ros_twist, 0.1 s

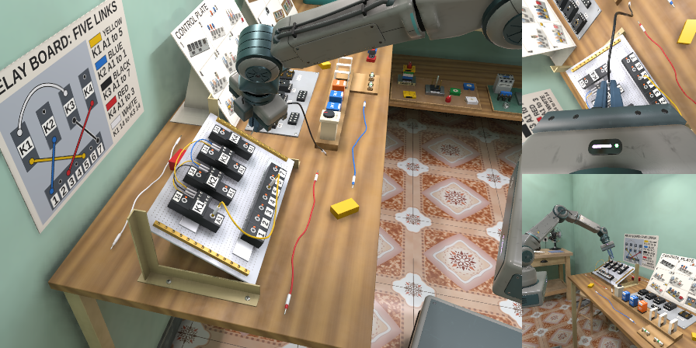R 663 167 211, 26 -40 -88, -87 28 -39, 5. Base. Camera 298 831 708, 36 -68 -64, -88 -47 -1

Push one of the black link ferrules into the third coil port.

twist: {linear: {x: 0.036, y: 0.079, z: -0.143}, angular: {x: -0.45, y: -0.01, z: 0.18}}
gripper: {position: 0.000}
cmd_vel: {linear: {x: 0.000, y: 0.000}, angular: {z: 0.00}}
